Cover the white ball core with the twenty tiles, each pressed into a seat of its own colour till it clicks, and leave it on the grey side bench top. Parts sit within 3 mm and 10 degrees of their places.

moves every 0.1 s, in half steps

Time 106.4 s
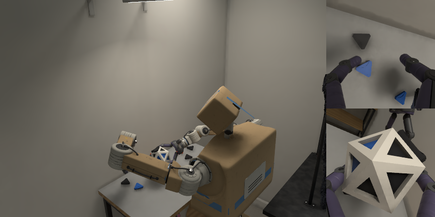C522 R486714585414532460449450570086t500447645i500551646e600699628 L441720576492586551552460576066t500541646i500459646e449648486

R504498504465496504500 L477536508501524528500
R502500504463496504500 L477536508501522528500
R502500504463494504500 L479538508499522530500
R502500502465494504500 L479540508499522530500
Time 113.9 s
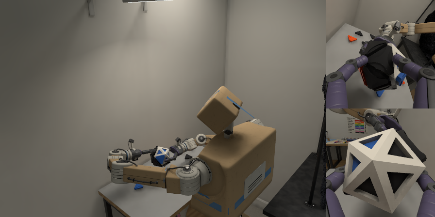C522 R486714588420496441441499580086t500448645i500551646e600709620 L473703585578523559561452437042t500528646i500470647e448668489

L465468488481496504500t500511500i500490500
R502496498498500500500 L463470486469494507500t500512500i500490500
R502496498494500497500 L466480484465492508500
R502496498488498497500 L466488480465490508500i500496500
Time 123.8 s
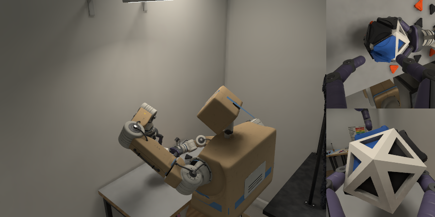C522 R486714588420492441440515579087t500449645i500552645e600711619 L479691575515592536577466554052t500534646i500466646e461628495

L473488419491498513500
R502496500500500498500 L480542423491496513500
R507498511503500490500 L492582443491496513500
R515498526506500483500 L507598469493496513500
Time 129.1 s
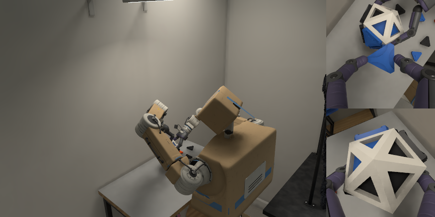C522 R501718616433554450457526586087t500449645i500552645e601682634 L493695596518592536598485490044t500531646i500470647e477628514

L491470559514530498500
L495490560514528498500
L503516547514522500500e523532533
L507532531512518499500e504532521
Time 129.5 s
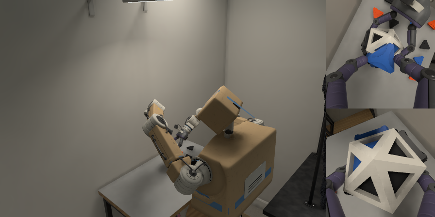C522 R501718616433554450457526586087t500449645i500552645e601682634 L493693609527588539594485469044t500530646i500470647e485632522

L508532515
L508526505504502498500
L506514499
hold
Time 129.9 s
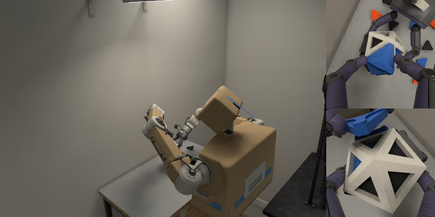C522 R501718616433554450457526586087t500449645i500552645e601682634 L494698612529587541592486464044t500530646i500470647e484636523

hold
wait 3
L499498494
hold
hold
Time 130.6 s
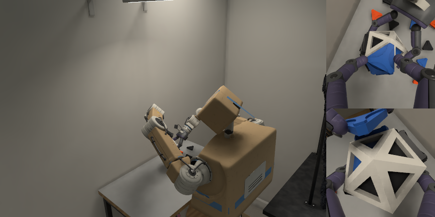C522 R501718616433554450457526586087t500449645i500552645e601682634 L494698612529587541592486464044t500530646i500470647e484636523

hold
L502506496502500498500t500493499i500512497
L504514496504498498500t500492499i500513497
L504516498504498498500t500491498i500514496
L506512499t500490498i500514497
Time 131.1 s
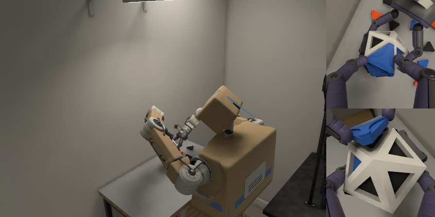C522 R501718616433554450457526586087t500449645i500552645e601682634 L494701612529585543593486465043t500530646i500471646e482637523

L504512498
L504512496
L504510496
L504510496
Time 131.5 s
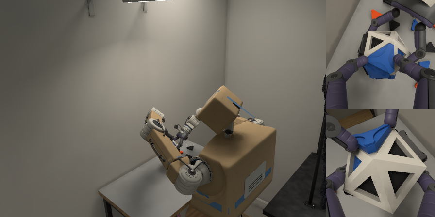C522 R501719616433555450457526586087t500449646i500553645e601682634 L495703613529585543593486465043t500530646i500471646e481638523

L504508496
hold
L503498494
L501492492
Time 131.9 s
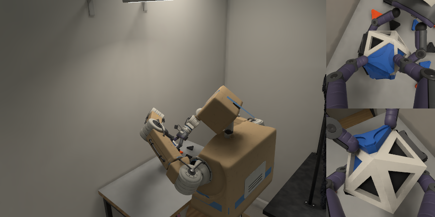C522 R501719616433555450457527586086t500450646i500553645e601682634 L495704613529585543593486465043t500530646i500471646e481639523

L501492494
hold
hold
L501498494
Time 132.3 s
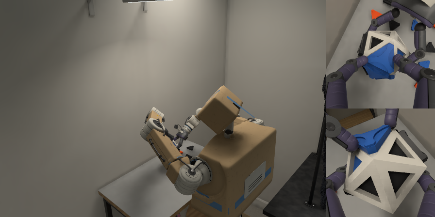C522 R501718616433554450457526586087t500450646i500553645e601682634 L495703613529585543593486465042t500529646i500470647e481638523

hold
Lt500493499i500511498
L501494494t500498499i500504499
Ri500450490 L499488494t500501500i500499500
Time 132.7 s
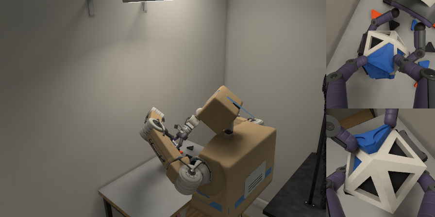C522 R501718615433554450457526586087t500450646i500553645e601682634 L495703612529585543593486465043t500530646i500470647e481638523

L493474489502500496500t500503500i500497500
L490462483503500490500t500506500i500495500
L488462477506500481500t500516500i500484500
R500496496500500502500 L493474475509500471500t500526500i500474500
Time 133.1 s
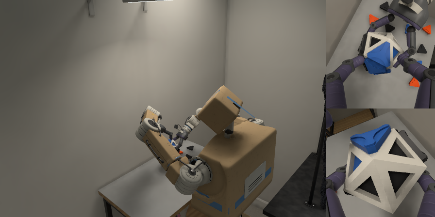C522 R501718616433554450457526586087t500450646i500553645e601682634 L493696610537581546591478465065t500541646i500460647e477636519

R509494495503498508500 L495492471512500465500t500533500i500466500
R519492494506496517500 L499504470512500463500t500527500i500474500
R527490495511494525500 L505514472510502463500i500483499
R533490494513492532500 L509520477510502463500t500506500
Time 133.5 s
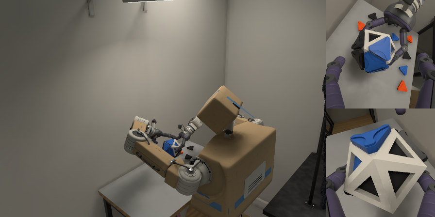C522 R505717615427547451451515586087t500450646i500553645e608685634 L494697605556565552583458462126t500573646i500428647e463644510

R537488494514492534500 L508522479510502463500t500503499
R535488494516494536500 L508524481510502463500t500501500
R535488494516494536500 L508526483508504463500
R535490494516496534500e557512490 L510526485508504465500
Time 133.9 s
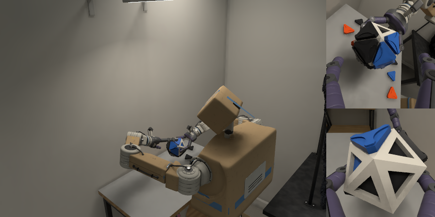C522 R511715615420535452447495584087t500450646i500553645e622690633 L496702602570547554571443458126t500575646i500426647e456659504

R535490494518496534500 L511526487508504463500
R535490492518498534500 L511524489508504463500
R531488493517500532500 L513522491508504467500
R527490495515500528500 L515520494505504472500
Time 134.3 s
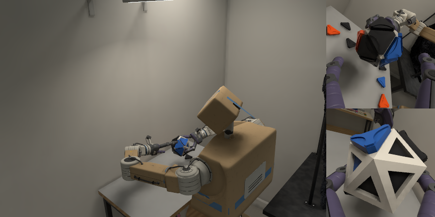C522 R518713614413520455451469581087t500450646i500553645e634691630 L499707601581523554551429452126t500575646i500426647e455675503

R519492494510500521500 L512512497504504478500
R515494494506500515500 L510508499504504484500
R506494497503500508500
L502498496500500496500
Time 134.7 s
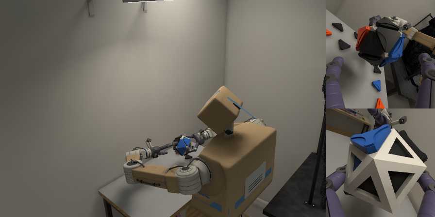C522 R521712614412514456454461580087t500449646i500553645e638692628 L501709601584514552544425450126t500575646i500426647e458681505

R500496496 L500498496
hold
L504498498
L515498508
